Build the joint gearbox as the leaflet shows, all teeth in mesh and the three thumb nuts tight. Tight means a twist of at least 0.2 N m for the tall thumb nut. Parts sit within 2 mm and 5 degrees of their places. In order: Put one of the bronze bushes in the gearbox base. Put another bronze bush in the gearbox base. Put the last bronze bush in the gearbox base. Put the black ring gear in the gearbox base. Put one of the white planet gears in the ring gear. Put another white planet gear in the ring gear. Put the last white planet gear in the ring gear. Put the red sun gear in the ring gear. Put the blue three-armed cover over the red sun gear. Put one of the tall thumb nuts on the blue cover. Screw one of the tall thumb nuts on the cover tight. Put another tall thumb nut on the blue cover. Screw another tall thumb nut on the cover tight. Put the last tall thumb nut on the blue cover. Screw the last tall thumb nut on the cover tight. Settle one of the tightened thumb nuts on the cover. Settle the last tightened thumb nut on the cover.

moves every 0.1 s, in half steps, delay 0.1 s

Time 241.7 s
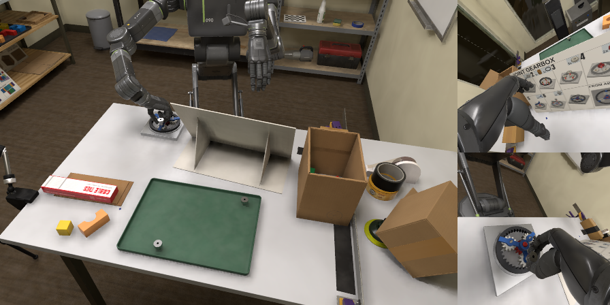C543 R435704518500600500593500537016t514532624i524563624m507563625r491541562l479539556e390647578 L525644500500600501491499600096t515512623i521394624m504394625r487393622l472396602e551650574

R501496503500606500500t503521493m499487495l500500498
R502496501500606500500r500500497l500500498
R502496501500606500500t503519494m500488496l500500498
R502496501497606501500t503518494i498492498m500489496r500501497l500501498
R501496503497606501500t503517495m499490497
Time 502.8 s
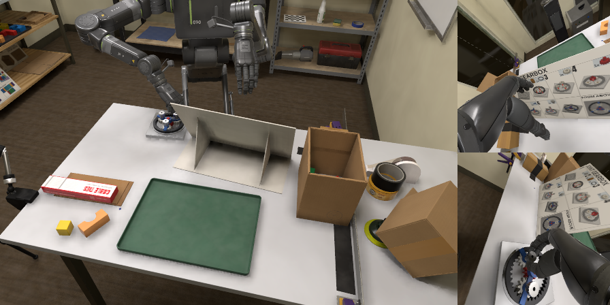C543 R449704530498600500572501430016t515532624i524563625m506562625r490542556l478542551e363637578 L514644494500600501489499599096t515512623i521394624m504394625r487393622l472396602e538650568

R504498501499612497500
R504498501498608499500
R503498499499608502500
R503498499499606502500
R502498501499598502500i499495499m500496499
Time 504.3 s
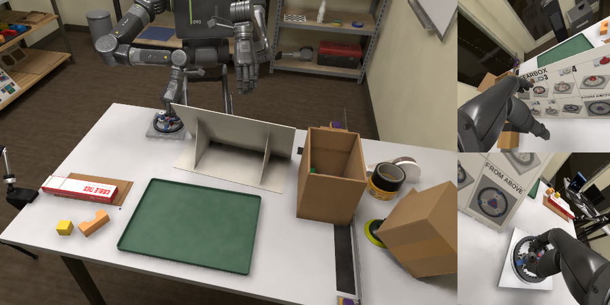C543 R450704530500600500476500403020t514528625i523563625m506564625r490542556l478542551e376650571 L514644494500600501489499599096t515512623i521394624m504394625r487393622l472396602e538650568

R499496504500374500500t500498499i500504500m500503500e417440546
R500496504500378500500t500496499i500503500m500504500r500498503l500499501e436436535
R501498503501388498500t501497500r500498506l501498505e460422514
R502498501501398498500t501499500r500500505l500499504e484410491
R501494498499414497500r500500503l500499503e500420485
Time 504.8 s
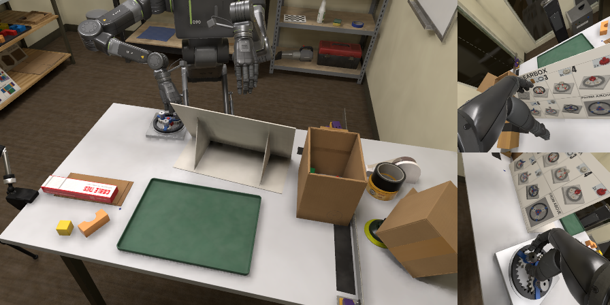C543 R450704530499600500566501425029t514524624i523568625m506568625r490541560l479540554e364633576 L514644494500600501489499599096t515512623i521394624m504394625r487393622l472396602e538650568

R501494498499426497500r500500502l501498503e506448485
R500496500501432498500r500500502
R500498500501432498500r500500502l501499502
R502494501501428498500r500500502e520510482
R502496501500422500500r500500502l500501501e528520479
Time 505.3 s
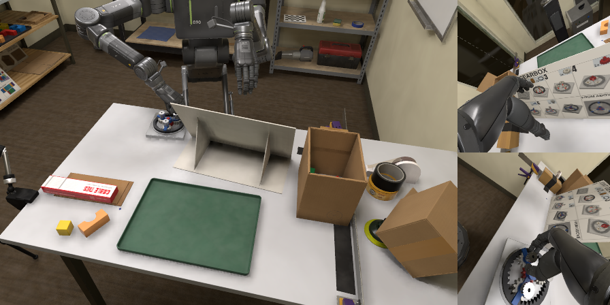C543 R450704530500600500597500475028t515525624i523568625m506569625r490541564l479538558e366628573 L514644494500600501489499599096t515512623i521394624m504394625r487393622l472396602e538650568

R504496501500416500500e537524472
R503498503501402498500r500499501l500501501e554528461
R503498503501386498500i500501500e574524450
R504498501501376498500l500500501e592518442
R502498501498374499500e603510442
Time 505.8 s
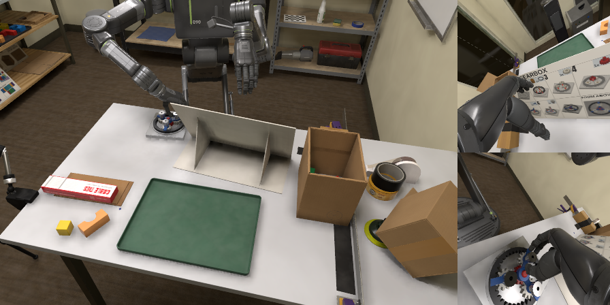C543 R450704530501600500586499551029t515525624i523568625m506569625r490540566l479539559e380633563 L514644494500600501489499599096t515512623i521394624m504394625r487393622l472396602e538650568

R501498503497372501500e607502448
R501494503497372501500e606496456
R501496503499372502500e601492463
R500498500499380504500e587490472
R500498500499418504500
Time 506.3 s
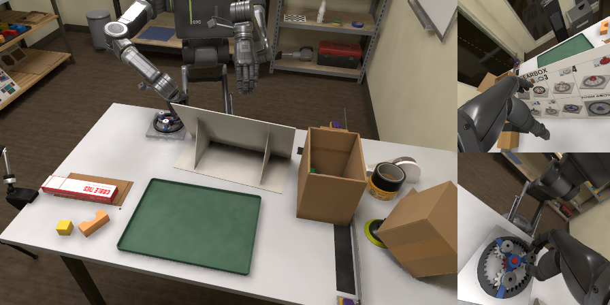C543 R451704531502600501500499600029t515525624i523569625m506569625r490540566l479539560e402632554 L514644494500600501489499599096t515512623i521394624m504394625r487393622l472396602e538650568

R498498499499462504500
hold
hold
hold
hold
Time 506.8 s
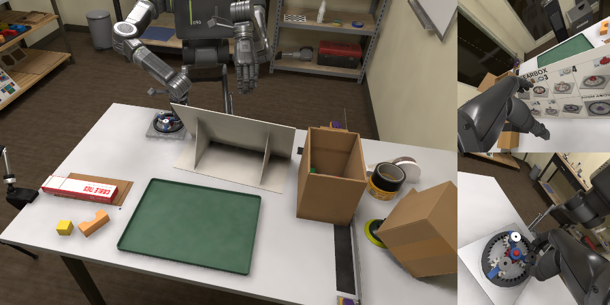C543 R450704530501600501474499597029t515525624i523569625m506569625r490540566l479539560e405632553 L514644494500600501489499599096t515512623i521394624m504394625r487393622l472396602e538650568

Rt500502500i500498500m500497500
R501498503500504500500t500504500i500496500m500495500
R501498503500510500500t500504500i500496500m500495500
R499498502500522500500t500504500i500496500m500496500
R499498502500536500500t500504500i500496500
R499498502498562499500t501504499i500498500m500497499
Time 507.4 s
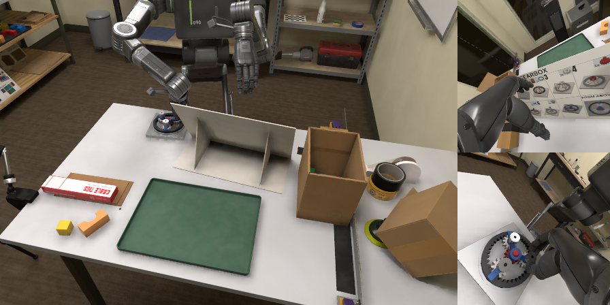C543 R450704530500600501483499599020t515529624i523564625m506563626r490540566l479539560e403633554 L514644494500600501489499599096t515512623i521394624m504394625r487393622l472396602e538650568

R499498502498588499500t502516495i499493498m499492496r500501498l500500498
R499498502500602500500t504526490i498489496m499487494r500500497
R500498504500606500500t503522492m499489495r500500497l501500497
R500496504500606500500t503520494m500489496r500500497
R501496503500606500500t503519494i499490497m500490496r500500497l501501497
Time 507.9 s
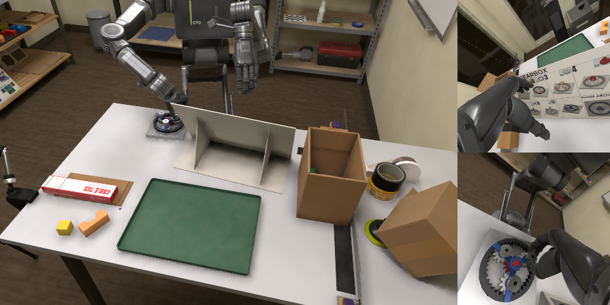C543 R450704530500600500553500585016t514531624i523562625m506561625r490540563l479539557e386636560 L514644494500600501489499599096t515512623i521394624m504394625r487393622l472396602e538650568

R501496503500606500500t503518494i499492497r500500497
R501498503498606499500t503516495i499493498m500492497r500500497l500500498
R501498503498606499500t502514496r500500497l500500498
R501498503498606499500t502513496i499494498m500493497l500500498
R501498503500606500500r500501498l500501498
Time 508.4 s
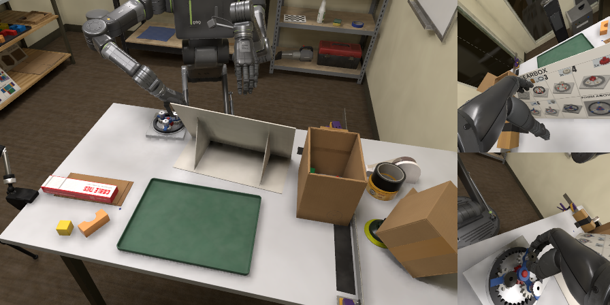C543 R450704530499600500599501514016t514531624i524563625m506562625r490540558l479540553e368635572 L514644494500600501489499599096t515512623i521394624m504394625r487393622l472396602e538650568

R499498502496602500500t502512496
R499498504490594503500l500501499
R499498504492596503500t502514496i499492498r499501499
R503498503501610498500t501515496i499491498m500491497l500501499
R504498501502620494500t501516495i498490497r499501499
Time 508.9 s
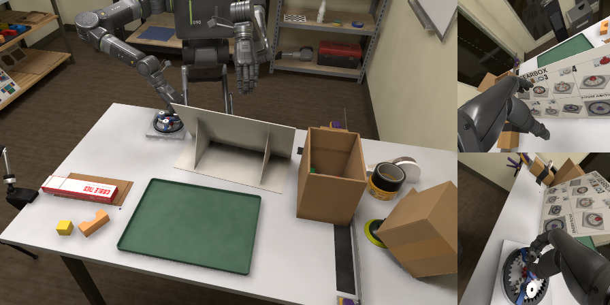C543 R449704530497600499579501438016t515532624i524563625m506562625r490541557l479541551e363634577 L514644494500600501489499599096t515512623i521394624m504394625r487393622l472396602e538650568

R504498501500618496500t502515495i498491497r500502499
R504498501498610499500t503514496i498493498m499492497
R504498501499608502500t503513496
R502496501499606502500t502512496i499494498m499493497
R502496501499606502500t502512497m500494498
